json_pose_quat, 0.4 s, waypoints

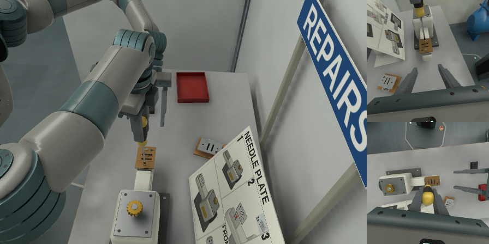R 511 110 263, 0 0 -100, 0 100 0, 29. L 475 257 129, 16 -65 -74, -97 -24 0, 70. Base. Camera 724 -343 870, -15 64 -75, 96 27 4
{"right": {"position": [0.511, 0.110, 0.263], "rotation": [0.001, 0.000, -1.000, -0.001], "gripper": 0.029}, "left": {"position": [0.475, 0.257, 0.129], "rotation": [0.221, 0.736, -0.574, 0.283], "gripper": 0.070}, "base": [0.000, 0.000, 0.000]}

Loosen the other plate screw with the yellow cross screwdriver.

{"right": {"position": [0.511, 0.109, 0.259], "rotation": [0.000, 0.167, -0.986, -0.003], "gripper": 0.000}}
